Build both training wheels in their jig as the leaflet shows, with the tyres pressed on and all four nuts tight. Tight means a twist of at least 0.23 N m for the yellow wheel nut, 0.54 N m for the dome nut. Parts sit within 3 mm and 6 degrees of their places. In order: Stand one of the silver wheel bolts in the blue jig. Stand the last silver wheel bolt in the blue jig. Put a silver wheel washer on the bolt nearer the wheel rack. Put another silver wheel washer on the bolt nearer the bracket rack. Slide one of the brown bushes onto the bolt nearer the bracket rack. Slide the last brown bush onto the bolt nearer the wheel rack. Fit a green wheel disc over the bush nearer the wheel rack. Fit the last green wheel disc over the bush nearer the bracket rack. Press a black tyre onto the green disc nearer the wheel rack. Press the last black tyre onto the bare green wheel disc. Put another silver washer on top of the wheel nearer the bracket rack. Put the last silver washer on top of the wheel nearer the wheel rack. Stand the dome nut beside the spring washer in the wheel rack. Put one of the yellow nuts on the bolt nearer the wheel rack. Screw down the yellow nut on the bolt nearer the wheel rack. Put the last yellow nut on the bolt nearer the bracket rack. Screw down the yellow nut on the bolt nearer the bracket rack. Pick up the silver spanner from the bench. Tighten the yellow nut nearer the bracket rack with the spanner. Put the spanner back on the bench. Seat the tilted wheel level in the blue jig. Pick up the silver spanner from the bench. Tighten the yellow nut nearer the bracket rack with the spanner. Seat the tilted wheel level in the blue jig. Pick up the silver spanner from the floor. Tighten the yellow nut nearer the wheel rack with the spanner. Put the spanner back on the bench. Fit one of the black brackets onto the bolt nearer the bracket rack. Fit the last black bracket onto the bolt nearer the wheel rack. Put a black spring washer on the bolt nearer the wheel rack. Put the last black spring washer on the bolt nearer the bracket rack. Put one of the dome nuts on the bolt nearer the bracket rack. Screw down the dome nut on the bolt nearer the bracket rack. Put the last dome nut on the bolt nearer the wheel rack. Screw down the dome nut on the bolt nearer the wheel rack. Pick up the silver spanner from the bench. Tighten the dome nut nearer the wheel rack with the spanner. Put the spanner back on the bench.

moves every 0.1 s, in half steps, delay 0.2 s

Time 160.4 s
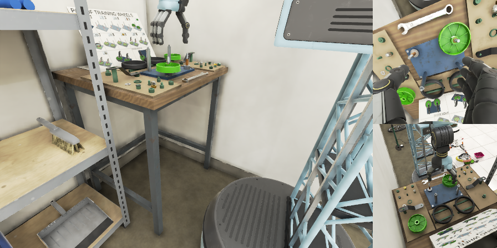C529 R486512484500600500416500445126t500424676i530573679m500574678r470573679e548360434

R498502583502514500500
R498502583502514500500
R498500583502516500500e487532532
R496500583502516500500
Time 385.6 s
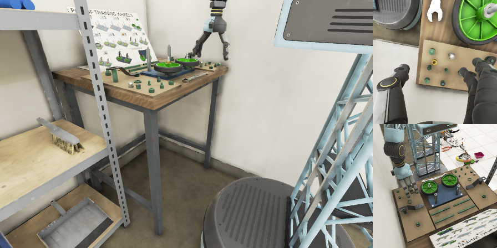C529 R539531508500600500409500542148t500414679i530609669m500585680r470612667e558366446

hold
Rt500502499m500497499
R500502500t500506500m500494500
R500504500502500502500t500509500m500491500
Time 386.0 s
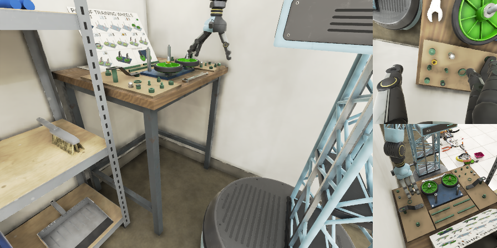C529 R539531508500600500409500542152t500408676i530624657m500590678r470624658e558366446

R500506500t500510500m500490500
R502504500502500502500t500509499m500489499
R500504500t500508499m500489499
R500504500502500502500t500507499m500490499
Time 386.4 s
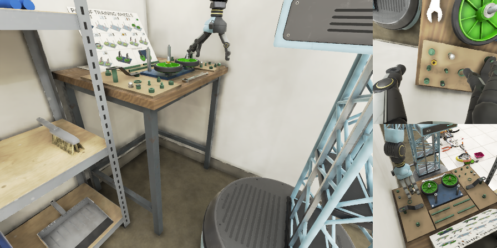C529 R539532508499600501409498542137t500419677i530624657m500578679r470623659e559366447

R500504498t500506499m500490500
R502504498502500502500t500507500m500489501
R500504500t500507500m500489501
R500504500502500502500t500508500m500488500
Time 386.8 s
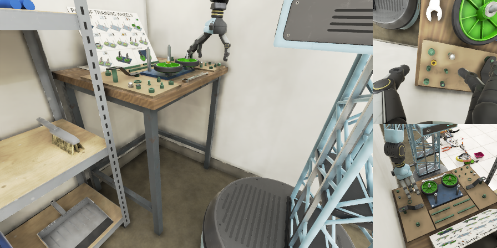C529 R539533508497600502410497542116t500427676i530624657m500566678r470623659e560366448

R500504500501500504500t500509500m500489500
R500504498t500509500m500489499
R502504500t500509500m500489494
R498506500502500502500t500509500m500488489
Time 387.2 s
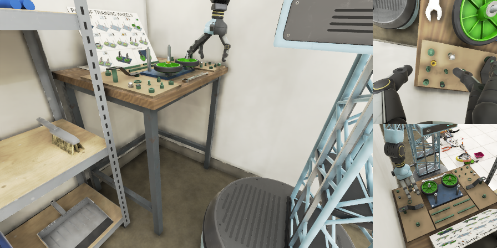C529 R539534508495600502410495542094t500435676i530624657m500552678r470623659e562367449

Rt500509500m500489485
R502506500t500509500m500490487
R500508500t500509498m500490492
R500510500t500510493m500490497
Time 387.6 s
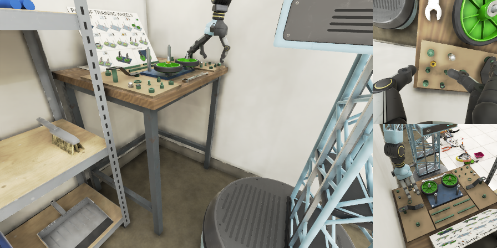C529 R539535508494600503410493542069t500445676i530624657m500537665r470623659e562367449

R500510500t500511487m500494499
R500510500t500511484m500495500
R500512500t500511488m500496500
R500512500t500510493m500496500
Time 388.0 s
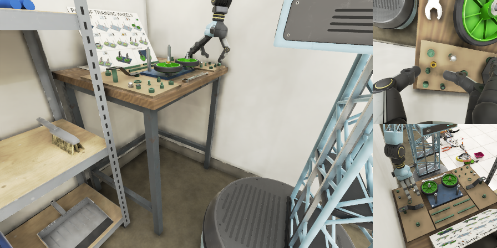C529 R539537508494600503410493542046t500458668i530624657m500527660r470623659e562368451

R500512500t500508498
R500510500t500506500
R500510500t500505501
Rt500502500
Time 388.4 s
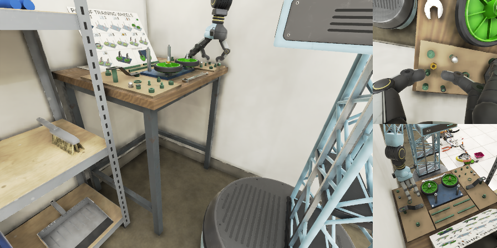C529 R539539509494600503410493542031t500469657i530624657m500523660r470623659e562370452

R500504498t500503499i500497503m500497499r500499500
Rt500501500i500501500m500500501r500502498
Rm500499500
Rt500502500i500501499m500501500r500503497
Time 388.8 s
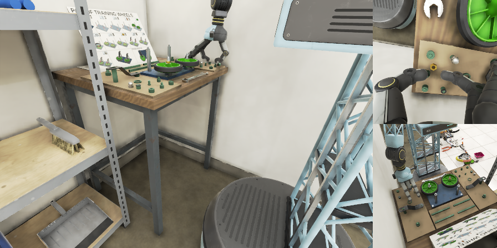C529 R539541508494600503410493542026t500473658i530624658m500522660r470621660e562370453

R500502500t500502500m500501500r500505496
R500510500
R500520500
R498528500
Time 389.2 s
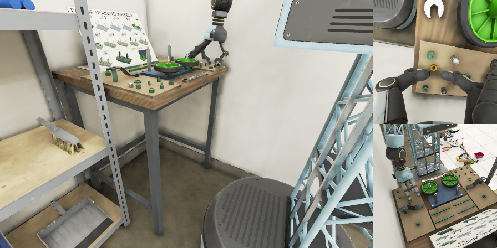C529 R539541508494600503410493542025t500474658i530624657m500522660r470622659e561371453

R498528498
R500520498
R502512498
R502508500
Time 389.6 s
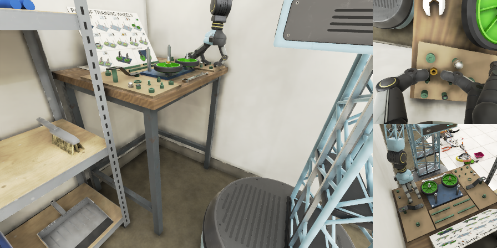C529 R539547508494600503410493542025t500475658i530624657m500522660r470623658e561374456

R500508500
hold
hold
Rt500501501m500498500r500501499
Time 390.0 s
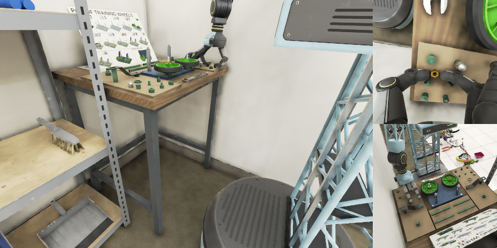C529 R539548508494600503410494542024t500475657i530624657m500522660r470623658e560375457

Rt500504501m500495500
hold
Rt500504500m500495500
Rt500503500m500495500r500502498
Rt500503500m500495500
Rm500495500
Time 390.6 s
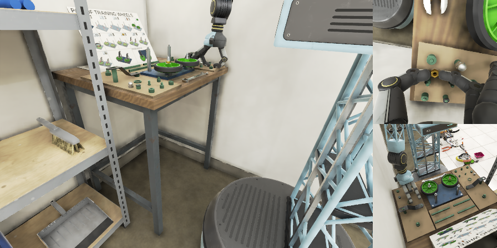C529 R539548508494600503410494542015t500479657i530624657m500517660r470623659e560375457

Rt500499500i500500501m500498499
Rt500501499i500494505m500496497r500499500
Ri500493506r500495504
R500502500t500503499i500490508m500495498r500493505
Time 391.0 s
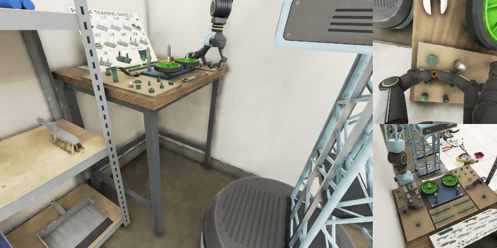C529 R539548508494600503410493542012t500479657i530625657m500515661r470622660e560375457

Ri500495504r500495504
Ri500498502
Rr500497502
hold
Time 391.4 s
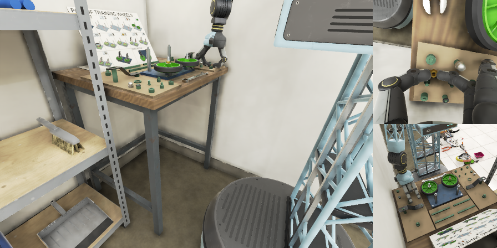C529 R539548508494600504410493542011t500479657i530611668m500514659r470614666e561375457

hold
R500496500498500500500i500499501
R500488498
R500484498
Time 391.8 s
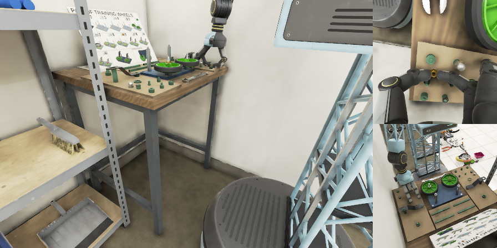C529 R539548508493600504410492542011t500479657i530612668m500514660r470612667e562375457

R500480500t500504499
R500480502
R500480500
hold
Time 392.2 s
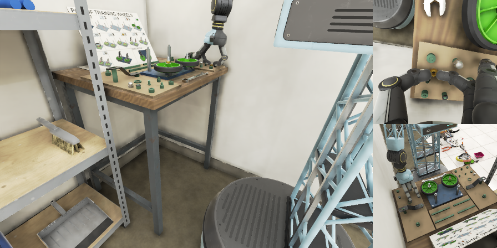C529 R539544508493600503410493542010t500480658i530610669m500513660r470607671e562372455

hold
R500500500
hold
hold
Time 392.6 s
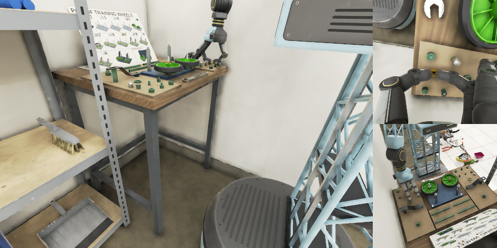C529 R539542508494600503410493542010t500481658i530610669m500514660r470607671e562372454

R496478497500490498500
R493458494499480496500
R491444492499476496500e495468464
R489448492499476496500
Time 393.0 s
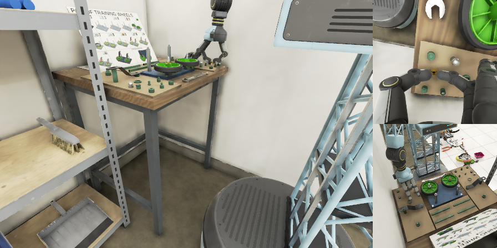C529 R538538508495600502407494536010t500481658i530610669m500514660r470607671e562369451

R484460489497474495500
R475470485499470496500
R471478484498470498500
R473478484498470498500
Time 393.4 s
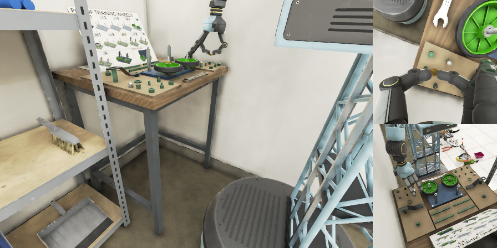C529 R535530505497600501402497518010t500481658i530610669m500514660r470607671e561364445

R475478485498470498500
R473478482500468498500
R473478482500470498500
R471478482500470498500
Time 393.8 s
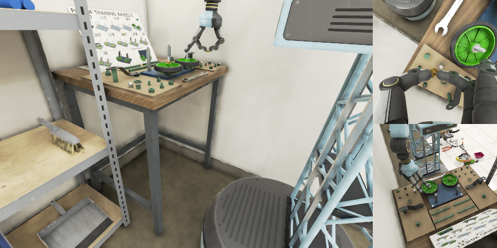C529 R529525502499600500400499496010t500481658i530610669m500514660r470607671e561361442

R461486480500470498500
R452496476498470500500
R446502475498470500500
R446502477500470500500
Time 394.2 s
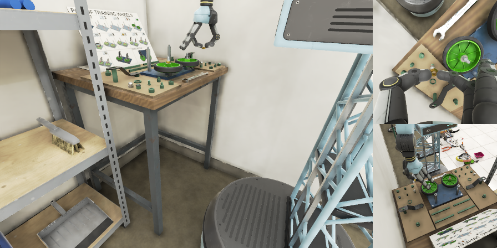C529 R522522498500600500403500475010t500481658i530610669m500514660r470607671e559360439

R444502474500470500500
R446502473500470500500
R446502473500470500500
R448502475500470502500
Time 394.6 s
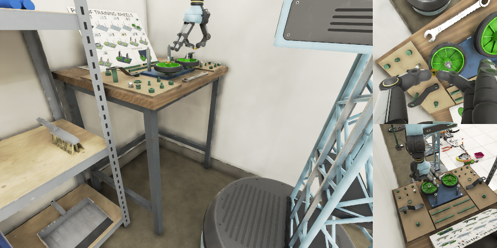C529 R511523492500600500411500455010t500481658i530610669m500514660r470607671e555361439

R466506485500482502500
R487512495
R498514500500500500500
R500514498
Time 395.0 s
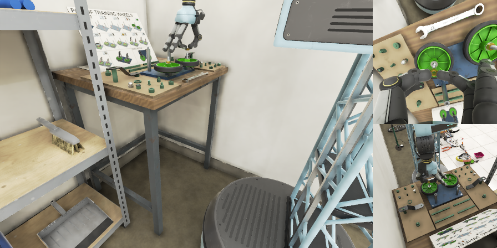C529 R504524489500600500418500443010t500481658i530610669m500514660r470607671e552362439

hold
hold
hold
hold
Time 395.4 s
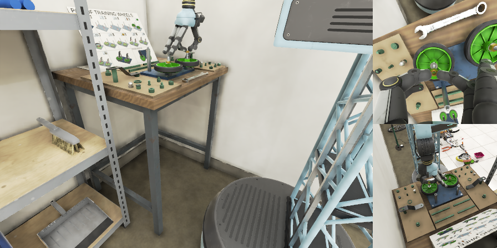C529 R504526489500600500418500443010t500481658i530610669m500514660r470607671e551363440

R500502502
R500504502
R500506502
R500506500
R500504500
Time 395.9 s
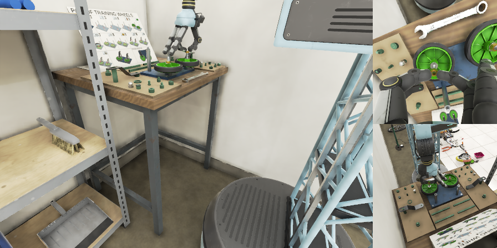C529 R503527489500600500418500443010t500481658i530610669m500514660r470607671e551364441

R500504500
R500506500
R500506500
hold
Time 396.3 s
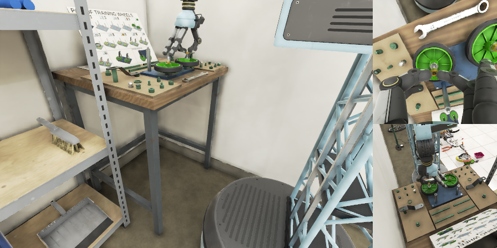C529 R503528489500600500418500443010t500481658i530610669m500514660r470607671e551364441

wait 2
R500502500
hold
R500504500
R500504500
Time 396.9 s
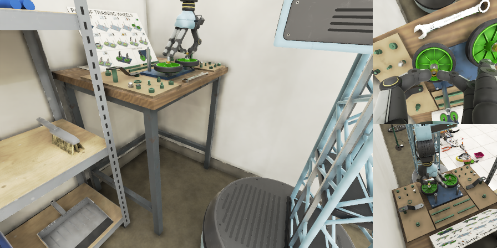C529 R503528489500600500418500443010t500481658i530610669m500514660r470607671e550365442

hold
hold
hold
Rt500502499m500498499r500502499
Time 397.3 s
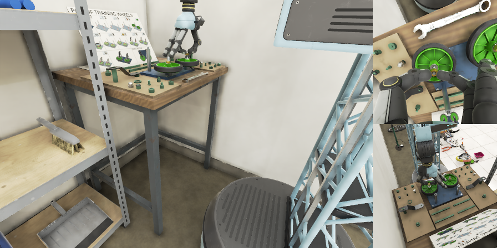C529 R503529489500600500418500443010t500481658i530610669m500514660r470607671e550365442

Rt500500499i500501500m500499500r500501500
Rt500499500m500501500
hold
Rt500498500m500502500
Rt500495500i500507495m500506500r500509494
Rt500492500i500511492m500509500r500507495
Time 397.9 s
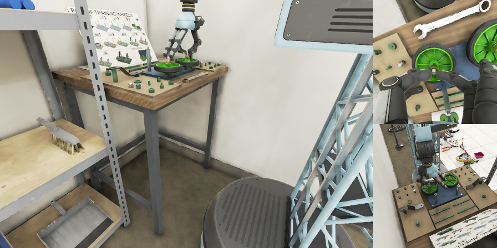C529 R503529489500600500418500443011t500480658i530610669m500514660r470607671e550365442

Rt500490501i500512491m500511500r500513490
Rt500493501i500508493m500509500r500508493
Rt500496500i500505496
Ri500504496r500505496
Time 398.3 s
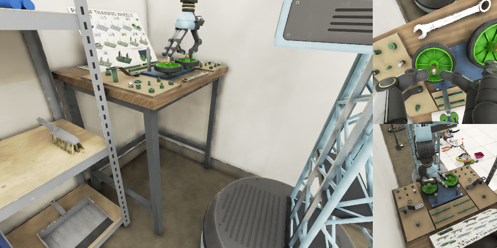C529 R503529489500600500418500443028t500472658i530621661m500524660r470613667e550365442

Rr500506495
Ri500502498r500506495
Rr500505496
Rr500505496
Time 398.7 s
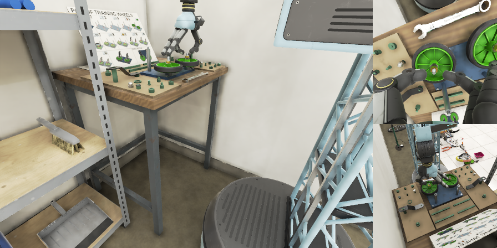C529 R503529489500600500418500443034t500470657i530624657m500528660r470616665e550365442

R502500498r500505496
Rr500505496
Rr500505495
Rr500504496
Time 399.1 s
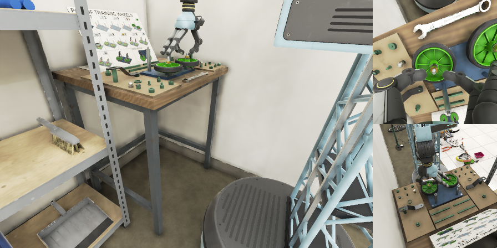C529 R504529489500600500418500443034t500470658i530625657m500528660r470620661e550365442

Rr500504496
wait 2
R500484500
R500472500500496500500t500499500m500502500
R500470500500486500500t500496500m500505500
R500480500500474500500t500499500m500502500
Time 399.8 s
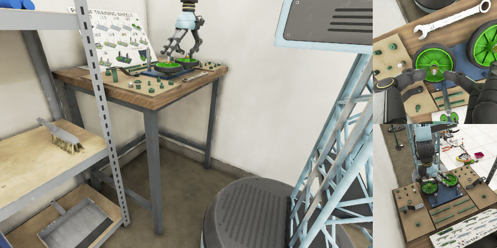C529 R504527489500600500418500443035t500470658i530624657m500528660r470621660e552363440

R500488502500468500500t500496501m500504500
R500488500500466500500t500499501m500500499
R500488498500466500500t500496500m500504500
R500488500500466500500t500499500m500500499
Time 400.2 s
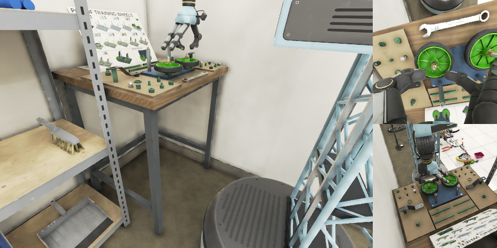C529 R504523489500600500430500429041t500467658i530624657m500531660r470621660e555362440

R502488500500466500500t500496501m500504501
R500486500500466500500t500499501m500501500
R502486500500466500500t500496503m500504503
R500488500500468500500t500493508m500506508
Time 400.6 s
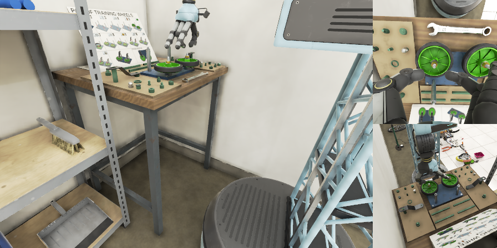C529 R504521489500600500449500414046t500465658i530624657m500534660r470621660e559361441

R500492500500480500500t500492512m500505511r500505496
R500496500500492500500t500489515m500510515
R500500500t500489510m500510510
Rt500492506m500509506r500501499
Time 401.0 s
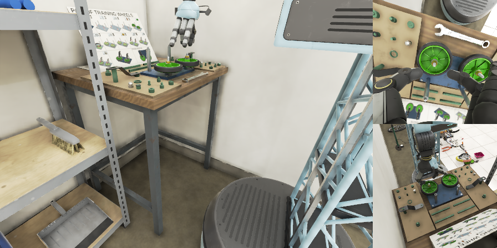C529 R504519489500600500466500406060t500457668i530624657m500540669r470623659e561361441

Rt500495502
Rt500501500
Rt500498500i500497502m500505501r500496503
Rt500485503i500487510m500516503r500487511
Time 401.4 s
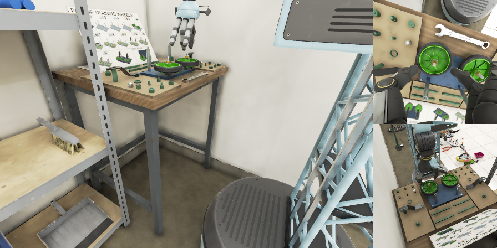C529 R504519489500600500466500406080t500446677i530624657m500550678r470625656e561361441

Rt500470503i500476517m500524503r500477516
Rt500465499i500471517m500533499r500474516
Rt500473496i500477512m500522498r500480511
Rt500486497i500487506m500513498r500486507
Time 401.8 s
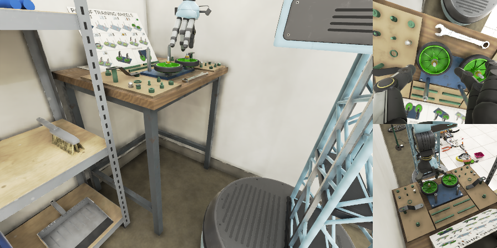C529 R504519489500600500466500406117t500428680i530609669m500569681r470610669e561361441

Rt500493498m500507498
Rt500496499i500498501m500505499r500495502
Rt500499499i500497500m500500499r500497500
R500500500500496500500t500503500i500494501m500495500r500495500
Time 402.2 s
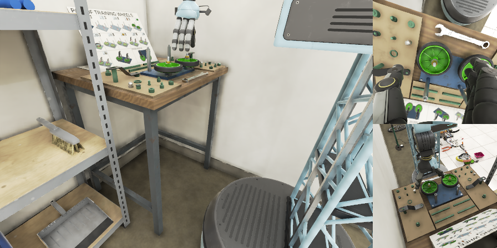C529 R504519489500600500466500406152t500409677i530591678m500588678r470592678e561361441

R500502500500492500500t500507500i500492500m500491500r500492500
R500504500500492500500t500510500i500490500m500490500r500490500
R500504500500490500500t500510500i500490500m500490500r500489500
R500504500500490500500t500509500i500490500m500490500r500490500
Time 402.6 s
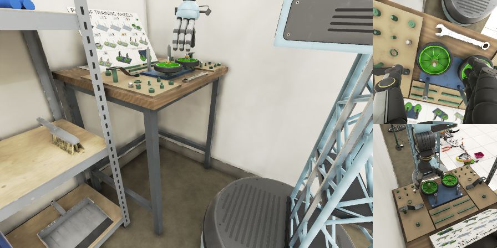C529 R504519489500600500469500405146t500413677i530584678m500582678r470584678e561361442

R500504500500490500500t500507500i500490500m500489500r500490500
R498506500500490500500t500507499i500489500m500489500r500489500
R498506498500490500500t500507499i500489500m500489500r500489500
R500504498500490500500t500507499i500489500m500489500r500489500
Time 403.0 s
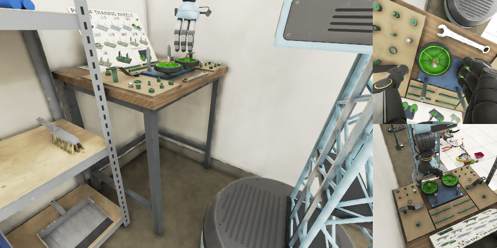C529 R504520489500600500475500403123t500423677i530571678m500570678r470571678e562362443

R502504500500492500500t500508500i500489500m500489500r500489500
R500504500500490500500t500509500i500489500m500489500r500489500
R500506500500490500500t500509500i500488500m500489500r500489500
R500508500500490500500t500510500i500488500m500488500r500488500
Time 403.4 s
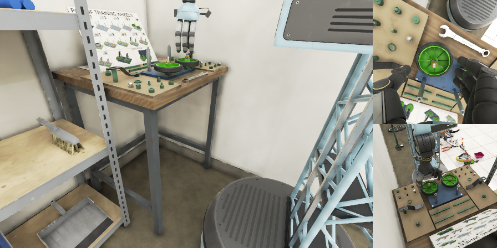C529 R504521489500600500482500402102t500431676i530558678m500556678r470558678e562363444

R500510500500490500500t500510500i500488500m500488500r500488500
R500512500500490500500t500511500i500488500m500488500r500488500
R500512500500490500500t500510500i500488500m500488500r500488500
R500514498500492500500t500510500i500488500m500488500r500488500
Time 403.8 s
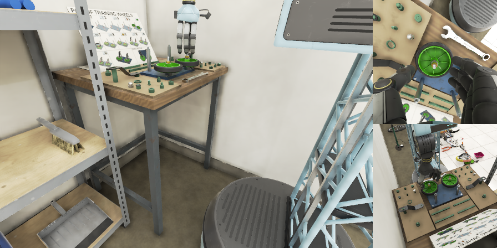C529 R504523489500600500489500401078t500442676i530544678m500543678r470544678e562364446

R500514500500492500500t500510500i500488500m500489500r500488500
R500514500500490500500t500511500i500495500m500494500r500494500
R500514500500490500500t500512500i500495500m500496500r500495500
R500514500500490500500t500512500
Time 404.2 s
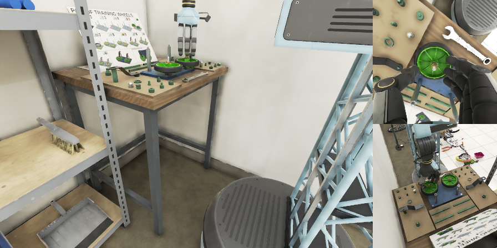C529 R504526489500600500496500400053t500453676i530530678m500529678r470531678e562366448

R500512500500490500500t500512500
R502512500500490500500t500502499i500498499m500498499r500498499
R500512500500490500500t500501500i500499500m500500499r500499500
R500510500t500503500i500500499
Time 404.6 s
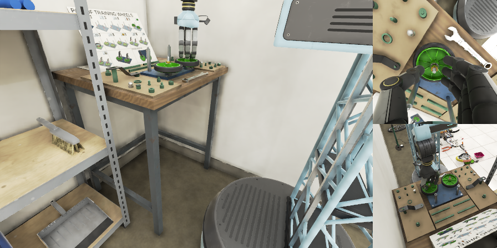C529 R504528489500600500503500400038t500466676i530527678m500527678r470527678e562367450

Rt500502500i500500501m500500501
Rt500505499i500498500m500498500r500498500
Rt500502500i500501501m500500501r500501500
Ri500500499r500500499
